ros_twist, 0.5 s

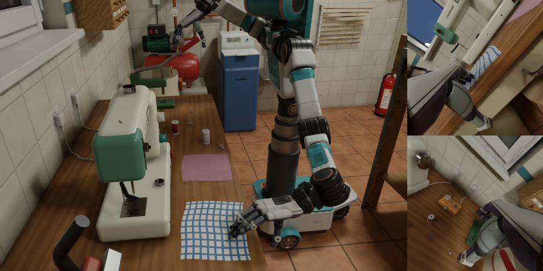R 470 90 322, 0 0 -100, 100 0 0, 93, tips 15 -10 122, 21 103 119, 4 105 123, -13 105 119, -28 101 98. L 357 790 -14, 44 19 -88, -90 11 -43, 93, tips 15 10 122, 21 -105 119, 4 -105 123, -13 -106 119, -28 -102 98. Camera 518 1350 574, -7 -88 -46, -100 9 -3

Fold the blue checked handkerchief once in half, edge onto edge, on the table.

right_twist: {linear: {x: 0.000, y: 0.000, z: 0.000}, angular: {x: 0.00, y: 0.00, z: 0.00}}
right_gripper: {position: 0.093}
right_thumb: {thumb_x: 0.000, thumb_y: 0.000, thumb_z: 0.000}
right_index: {index_x: 0.000, index_y: 0.000, index_z: 0.000}
right_middle: {middle_x: 0.000, middle_y: 0.000, middle_z: 0.000}
right_ring: {ring_x: 0.000, ring_y: 0.000, ring_z: 0.000}
right_little: {little_x: 0.000, little_y: 0.000, little_z: 0.000}
left_twist: {linear: {x: -0.011, y: -0.001, z: -0.003}, angular: {x: -0.01, y: -0.04, z: 0.00}}
left_gripper: {position: 0.093}
left_thumb: {thumb_x: 0.000, thumb_y: 0.000, thumb_z: 0.000}
left_index: {index_x: -0.001, index_y: 0.002, index_z: 0.000}
left_middle: {middle_x: 0.000, middle_y: 0.000, middle_z: 0.000}
left_ring: {ring_x: 0.000, ring_y: 0.000, ring_z: 0.000}
left_little: {little_x: 0.000, little_y: 0.000, little_z: 0.000}
